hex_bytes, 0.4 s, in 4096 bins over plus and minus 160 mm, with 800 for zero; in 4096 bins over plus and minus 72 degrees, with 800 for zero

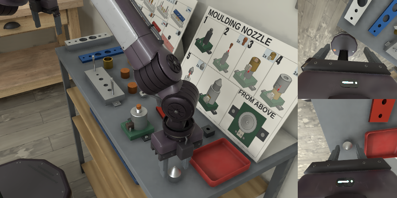R 69 569 473, 0 100 0, 89 0 45, 49. L -396 482 1102, 0 100 0, 85 0 -53, 110. Base. Camera 611, 1 60 80, 100 -1 0

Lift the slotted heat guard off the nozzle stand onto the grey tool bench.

8A58046038017FB8C681B800800800800800800000800800800
